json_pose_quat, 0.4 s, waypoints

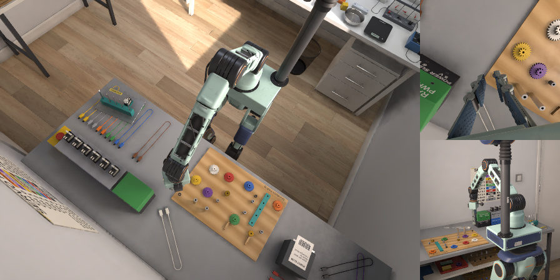R 590 29 98, -1 -1 -100, -75 66 0, 23. Base. Camera 781 187 1173, -39 -14 -91, -56 82 11
{"arm": {"position": [0.590, 0.029, 0.098], "rotation": [0.006, 0.412, -0.911, 0.001], "gripper": 0.023}, "base": [0.000, 0.000, 0.000]}

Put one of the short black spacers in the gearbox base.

{"arm": {"position": [0.599, 0.050, 0.062], "rotation": [0.000, 0.426, -0.905, 0.002], "gripper": 0.024}}
